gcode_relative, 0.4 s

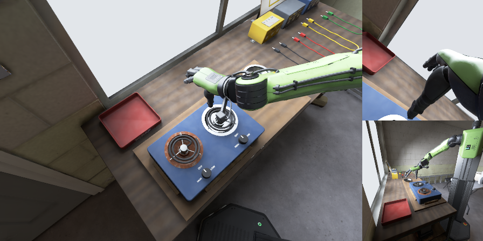R 425 -455 196, 20 -24 -95, 84 -45 30, 96, tips 15 -12 123, 21 106 124, 4 106 125, -13 107 122. Base. Camera 364 -80 696, 15 -45 -88, -96 -30 -2

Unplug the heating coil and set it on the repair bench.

G91 G1 X-4.1 Y50.6 Z-18.8 A3.9 B4.1 C-3.9 S96.0
